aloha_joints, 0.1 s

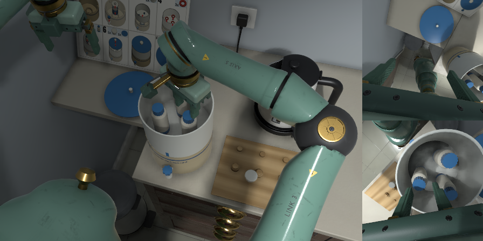R joints 120 26 -97 93 -106 114 66, 469 -101 269, 0 0 -100, 60 80 0, 41. L joints 123 22 -97 58 160 -135 88, 560 189 353, 0 0 -100, 0 -100 0, 110. Torso joints 356. Camera 60 -184 919, 49 12 -86, 14 -99 -6
[2.153, 0.391, -1.686, 1.020, 2.798, -2.362, 1.538, 1.00, 2.096, 0.450, -1.690, 1.615, -1.848, 1.990, 1.145, 0.37, 0.356]

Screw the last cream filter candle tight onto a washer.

[2.153, 0.391, -1.685, 1.019, 2.798, -2.362, 1.537, 1.00, 2.099, 0.399, -1.706, 1.513, -1.847, 1.999, 1.087, 0.37, 0.356]
